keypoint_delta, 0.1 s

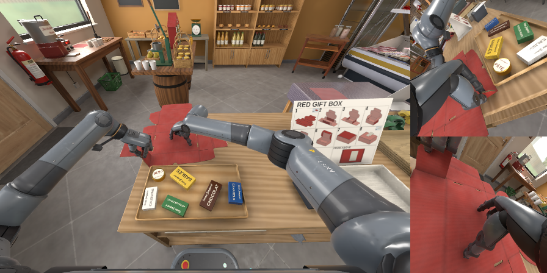R -133 544 505, -1 100 1, -89 -1 46, 69, tips 17 -12 122, 29 102 124, 6 44 75, -13 40 67. L -263 496 370, 1 100 1, -99 1 -13, 0, tips 17 -25 123, 23 -38 120, 6 -44 64, -13 -41 58. Base. Head 0 46. Camera 1379, 0 72 70, 100 0 0

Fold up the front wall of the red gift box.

R500512500491499505518502491t502504501i499488502m500500500r500500500 L500502502500501500500501500t501482495i499509494m500499498r500499499 B500500500
